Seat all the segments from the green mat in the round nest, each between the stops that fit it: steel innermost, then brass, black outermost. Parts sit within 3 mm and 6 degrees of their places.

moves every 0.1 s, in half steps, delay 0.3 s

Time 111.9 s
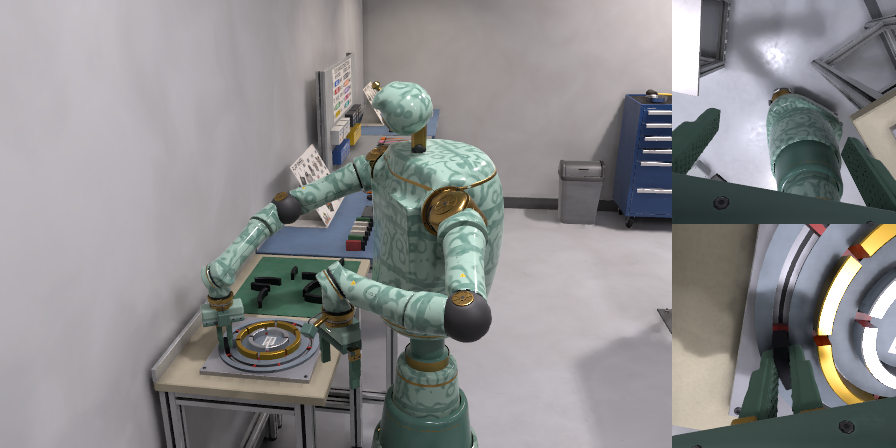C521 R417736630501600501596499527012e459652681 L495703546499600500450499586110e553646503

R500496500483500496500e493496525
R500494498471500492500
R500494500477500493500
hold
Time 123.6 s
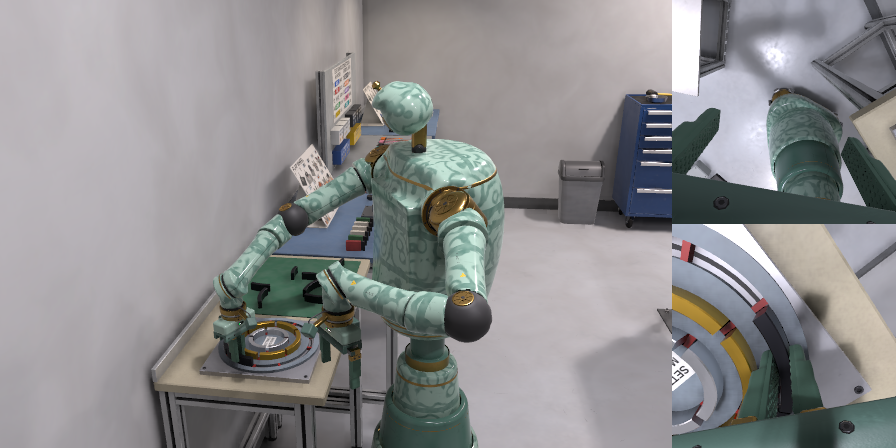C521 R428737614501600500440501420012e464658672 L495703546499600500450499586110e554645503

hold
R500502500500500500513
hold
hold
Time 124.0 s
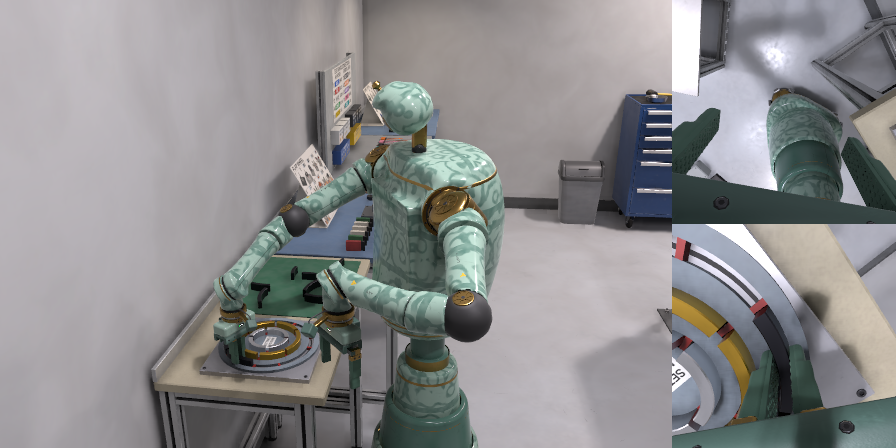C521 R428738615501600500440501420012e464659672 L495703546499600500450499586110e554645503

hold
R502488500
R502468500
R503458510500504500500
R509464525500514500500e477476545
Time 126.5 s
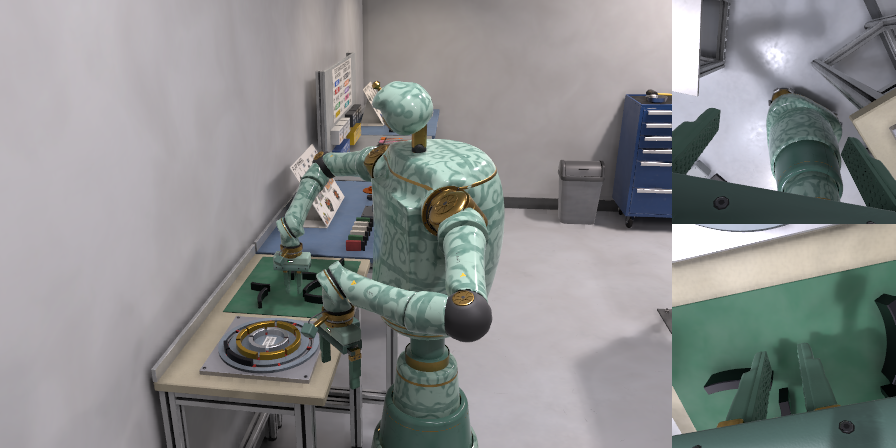C521 R461730701500600499402500519025e490641759 L495703546499600500450499586110e554645503

R526500567500532500500
R518500546500524500500
R511502525502516500500
R505500509
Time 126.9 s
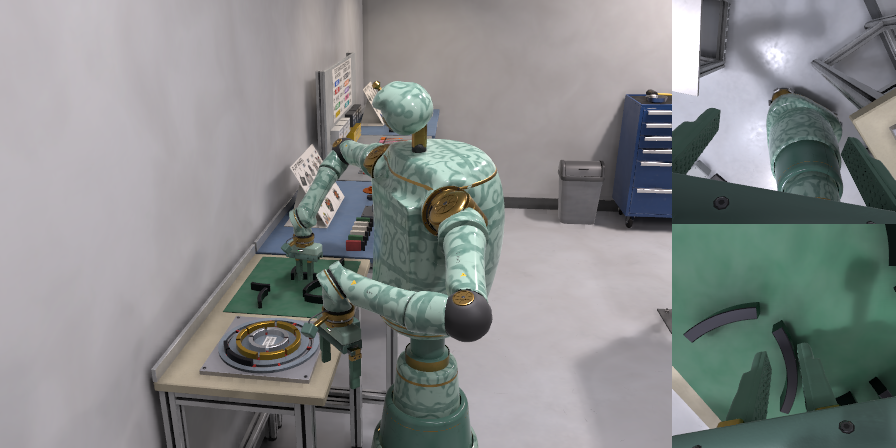C521 R469730722500600500411500546025e506632768 L495703546499600500450499586110e554645503

hold
hold
R500500500
R500512500
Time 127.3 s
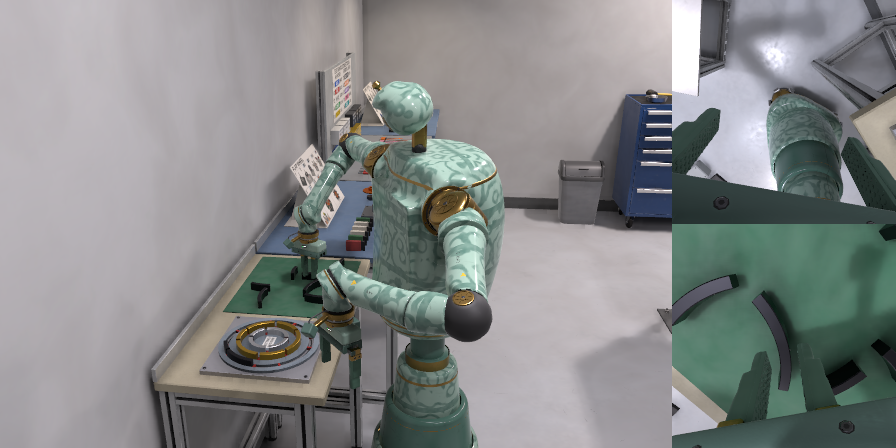C521 R472730728500600500418499557025e510630770 L495703546499600500450499586110e554645503

R502532500498498498500
R502542500
R500542498500498500500
R502532500
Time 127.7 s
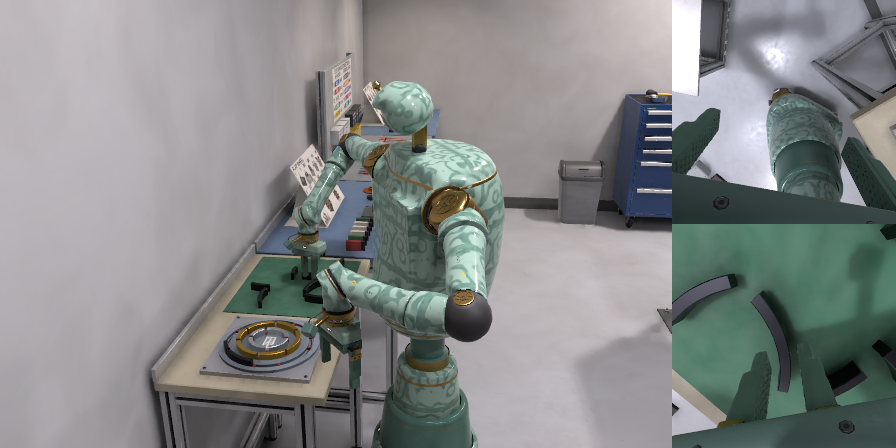C521 R472732728500600500417500556025e510630770 L495703546499600500450499586110e554645503

R502520500
R500508500500500500475
hold
hold
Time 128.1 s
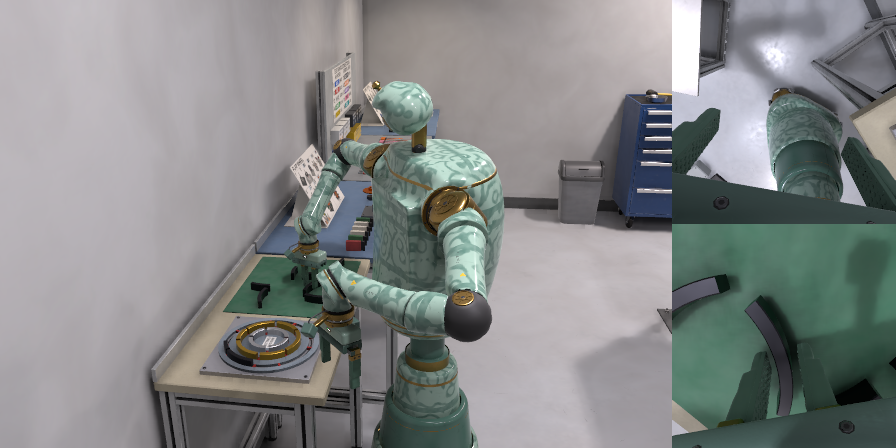C521 R472740728500600500417500555025e505634768 L495703546499600500450499586110e554645503

hold
R500484500
R500458500
R501442494500492500500
R502444482500478500500
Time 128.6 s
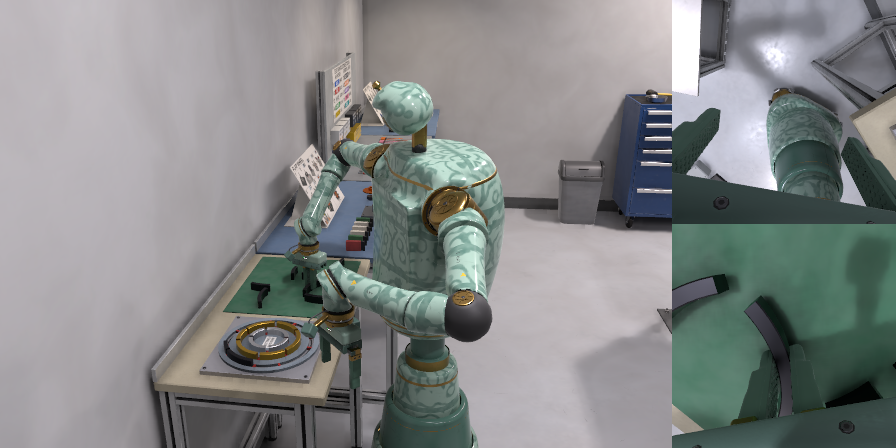C521 R472740728501600500417500555012e505634768 L495703546499600500450499586110e554645503

R499458462500462500500
R497474442500448500500
R497486428500440500500
R496494420500438500500
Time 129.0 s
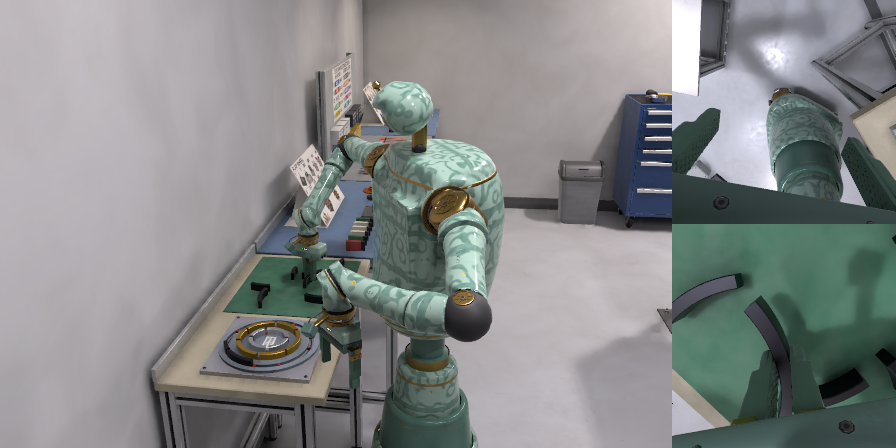C521 R472730726500600500411500546012e508630769 L495703546499600500450499586110e554645503

R497498414500438500500e438532469
R497498414500438500500
R495496414500438500500
R497498414500438500500
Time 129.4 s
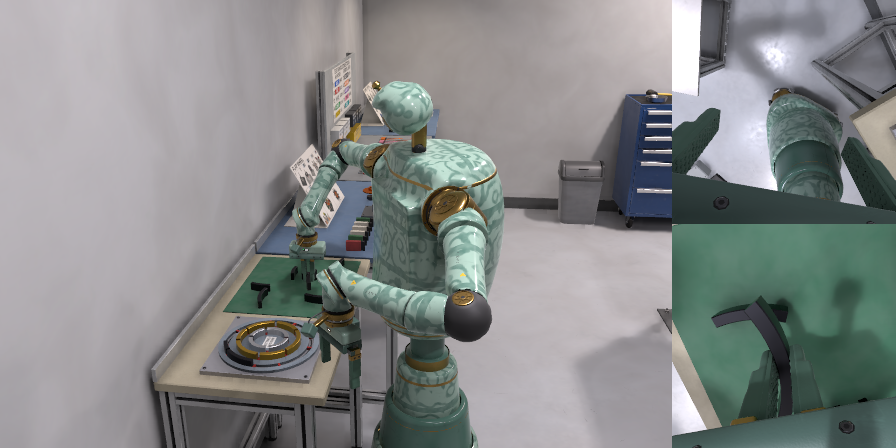C521 R471727713500600500401500510012e502635767 L495703546499600500450499586110e554645503

R497498414498438500500
R497498414498438500500
R497498414500438500500
R497498414500438500500
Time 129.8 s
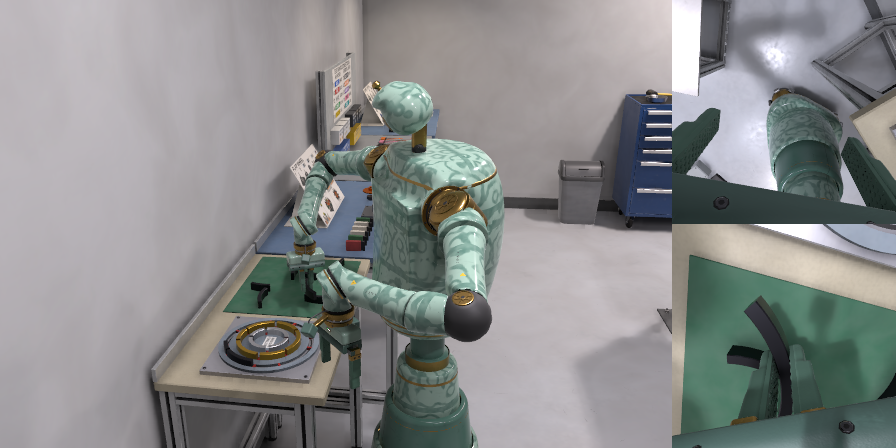C521 R471727694500600500406500465012e488642758 L495703546499600500450500586110e554645503

R498498416500438500500
R496496416500438500500
R497496414498438500500
R497498414498438500500
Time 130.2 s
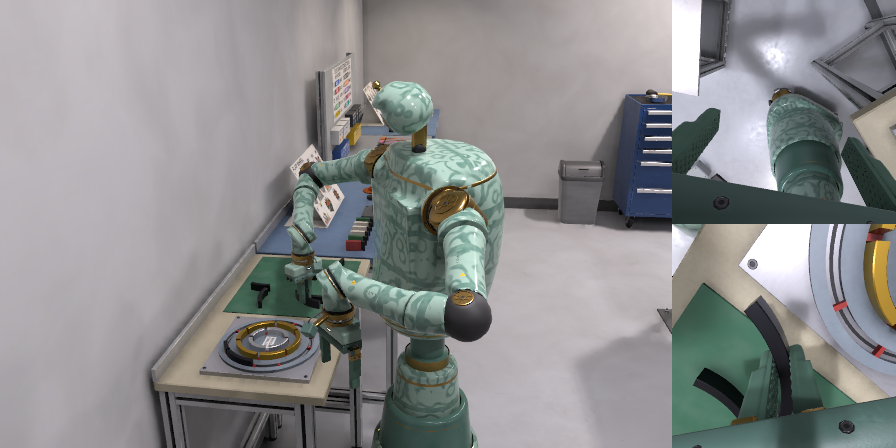C521 R470728676500600500431500427012e475648744 L495703546499600500450500586110e553645503

R497498414500438502500
R497496414500438502500
R497496414498438500500
R498498416498440500500
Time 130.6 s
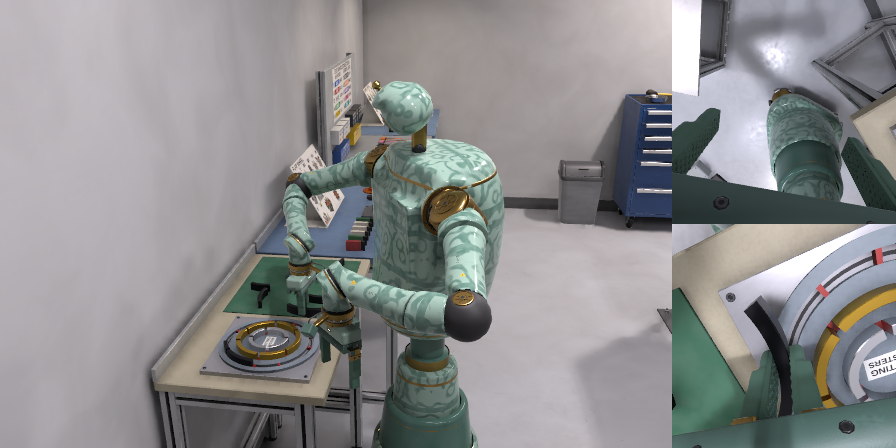C521 R469728658501600500471500404012e466652728 L495703546499600500450500586110e553645503

R496498416498440500500
R496496416500438500500
R496496420500438502500
R497496430498438502500
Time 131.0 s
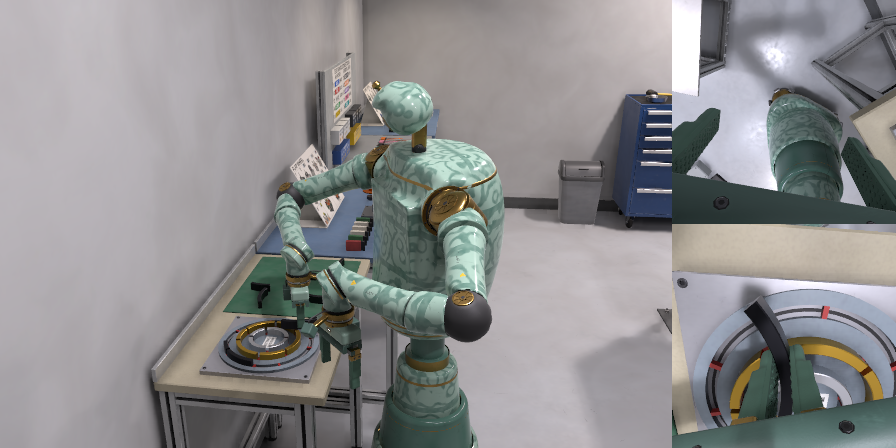C521 R469728640500600500516500401012e461655710 L495703546499600500450500586110e553645503

R500502448498446500500
R500512466498458500500
R500524482500474500500
R499534492
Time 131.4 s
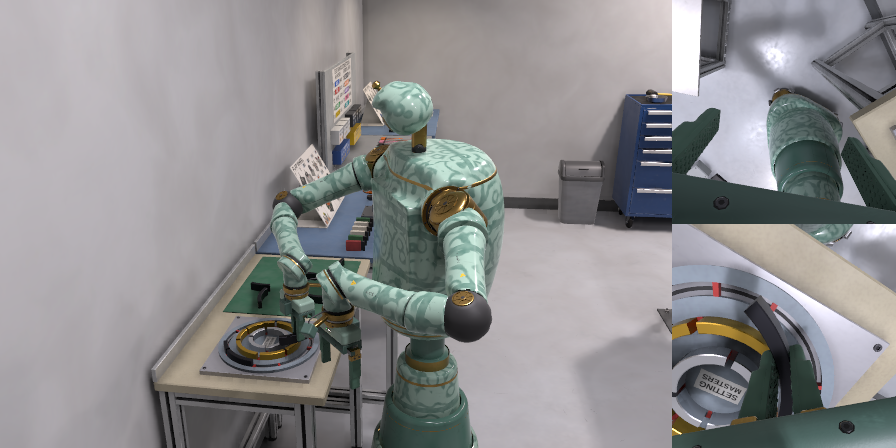C521 R468728622500600500562500422012e460657691 L495703546499600500450499586110e553645503

R500530500
R500514502
R500502502
hold
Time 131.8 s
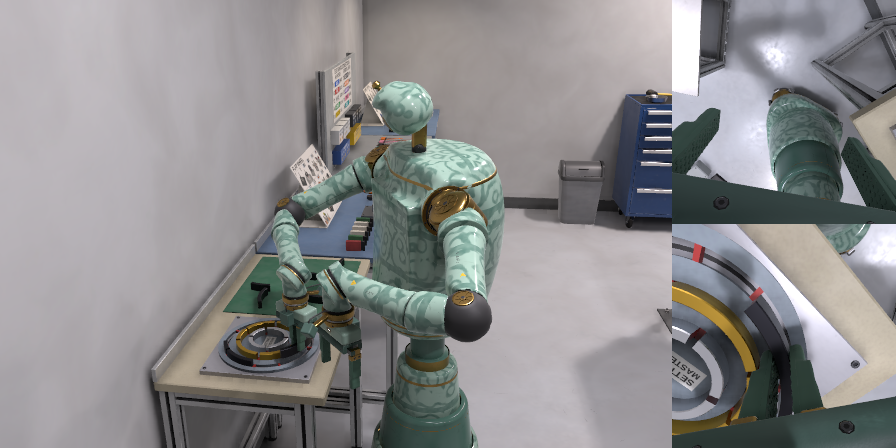C521 R468733618500600500574500432012e461660688 L495703546499600500450499586110e554645503

hold
R500500500
R500502500
R500506500
R500510500
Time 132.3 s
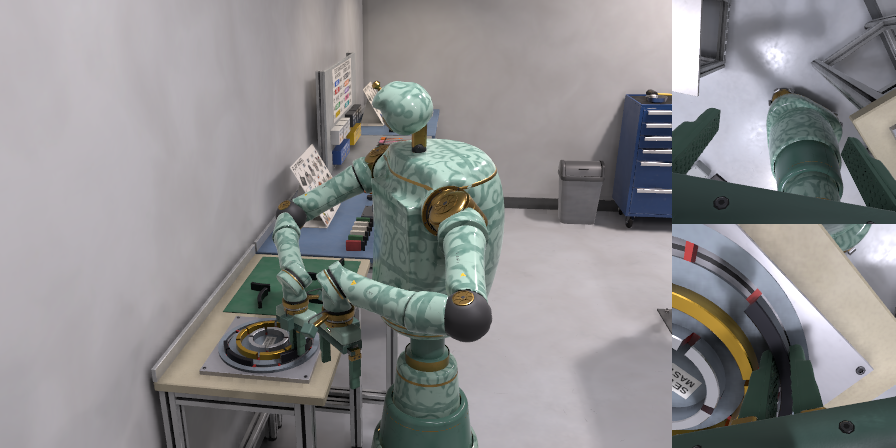C521 R468735618500600500574500432012e462661688 L495703546499600500450499586110e554645503

R500512500
R502510500
R502506500
hold
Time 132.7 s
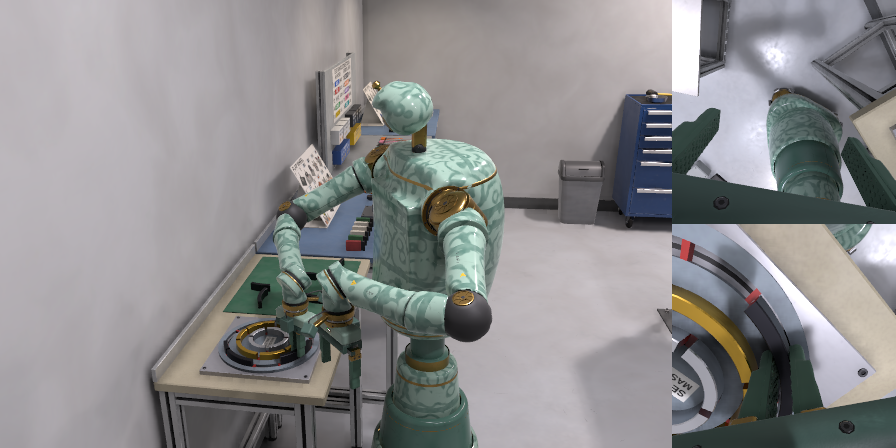C521 R468736618500600500574500432012e462662688 L495703546499600500450499586110e554645503

hold
R500498500
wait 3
R502500500500500500513
hold
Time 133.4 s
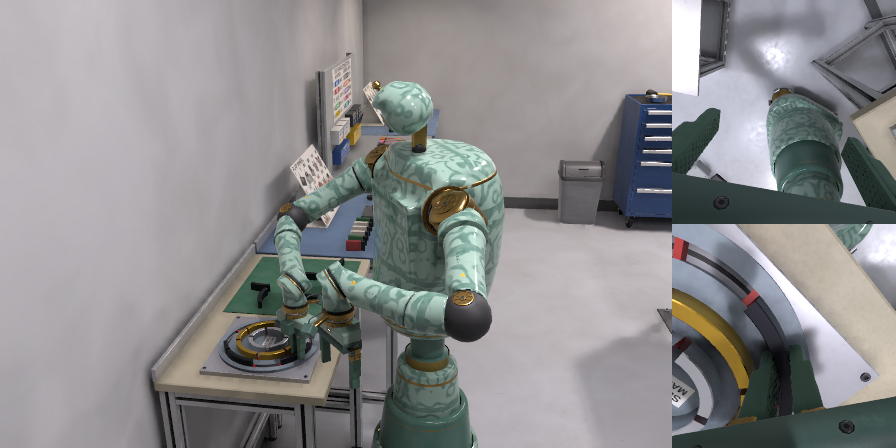C521 R468738618500600500574500432012e463663688 L495703546499600500450499586110e554645503

hold
R500498502
R500492502
R500474502
R501462506500504500500
